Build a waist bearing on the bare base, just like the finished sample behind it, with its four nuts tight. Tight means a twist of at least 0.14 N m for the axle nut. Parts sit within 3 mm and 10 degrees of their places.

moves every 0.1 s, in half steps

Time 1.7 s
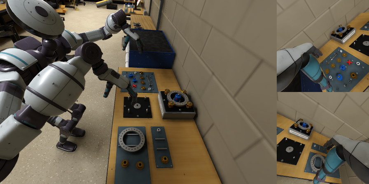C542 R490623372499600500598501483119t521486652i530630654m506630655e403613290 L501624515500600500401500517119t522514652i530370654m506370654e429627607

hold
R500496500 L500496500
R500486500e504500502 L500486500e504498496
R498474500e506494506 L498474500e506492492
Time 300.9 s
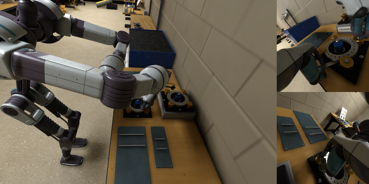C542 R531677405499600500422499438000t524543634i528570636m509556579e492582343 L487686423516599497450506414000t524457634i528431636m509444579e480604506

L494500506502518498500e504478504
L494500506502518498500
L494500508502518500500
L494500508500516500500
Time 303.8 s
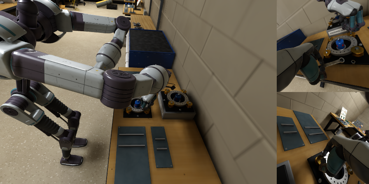C542 R531677405499600500421499438000t524543634i528570636m509556579e492582343 L483682439514599496415510449000t524457634i528431636m509444579e477582527

L511482589500534506500e437422620
L514482595498528504500e423426624
L514484599498522504500e411440621
L522484597498518502500e403450614
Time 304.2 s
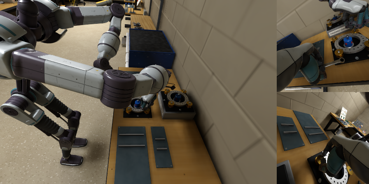C542 R531677405499600500422499438000t524543634i528570636m509556579e492582343 L485678457510599493406507468000t524457634i528431636m509444579e463568551

L534484594496514502500e398456604
L549490589496512502500e388488603
L559494584496510502500e382524597
L565498578496508502500e389546584
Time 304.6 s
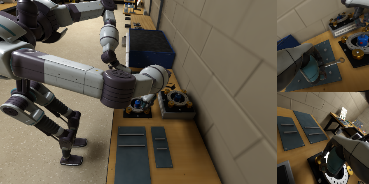C542 R531677405499600500421499438000t524543634i528570636m509556579e492582343 L494676476507599491403505477000t524457634i528431636m509444579e441565571

L572500570494508502500e406550561
L578502565494506502500e429544542
L585504561494506500500e457526523
L589506555494504500500e486508507
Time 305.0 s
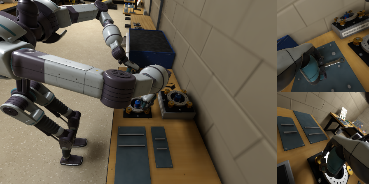C542 R531677405499600500422499438000t524543634i528570636m509556579e492582343 L509677489505599488402502482000t524457634i528431636m509444579e426572580

L591506552494504498500e504494498
L587508547494504498500e514490493
L582510543494504498500
L574510536494504498500
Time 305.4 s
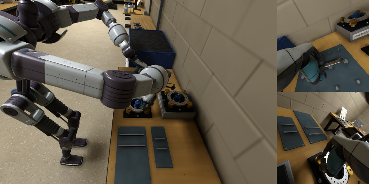C542 R532677405499600500422499438000t524543634i528570636m509556579e492582343 L527679499505599484401502485000t524457634i528431636m509444579e428571579

L564516530494502500500
L555516525496502500500e527502484
L547514521496502498500e523500485
L539512514
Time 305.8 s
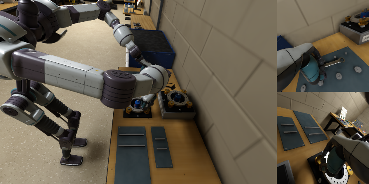C542 R531677405499600500422499438000t524543634i528570636m509556579e492582343 L539682505504598480401502487000t524457634i528431636m509444579e433571576

L529510512498500498500
L520508507498500500500
L512502505
L506500500
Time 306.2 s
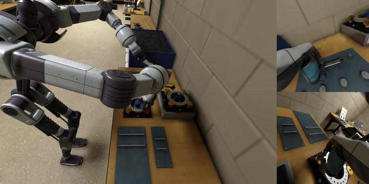C542 R531677405499600500422499438000t524543634i528570636m509556579e492582343 L543683507504598479401502488000t524457634i528431636m509444579e436571575

L502500502
hold
hold
L500506504496500502500t501493496i500505498
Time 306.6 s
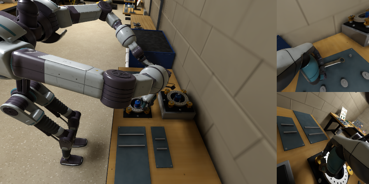C542 R531677405499600500422499438000t524543634i528570636m509556579e492582343 L544684507505598479401502488000t524457634i528431636m509444579e436571575

L500512506494500504500e498506502
L500518508494500504500e494514504
L500520504e496520502
L500518502498500502500e498518500
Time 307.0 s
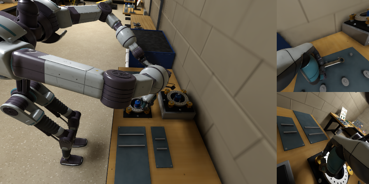C542 R532676405499600500421499438000t524543634i528570636m509556579e492582343 L543687508503597475401500488000t524457634i527431636m509444579e435574575

L500518500e502514498
L500514500e502508498
L500508498
hold
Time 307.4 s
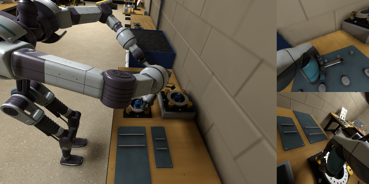C542 R532677405499600500421499438000t524543634i528570636m509556579e492582343 L543690508502597475401499488000t524457634i527431636m509444579e436576574

hold
hold
hold
L496500500t501496498i500503499
L492500502t500500501i500501500
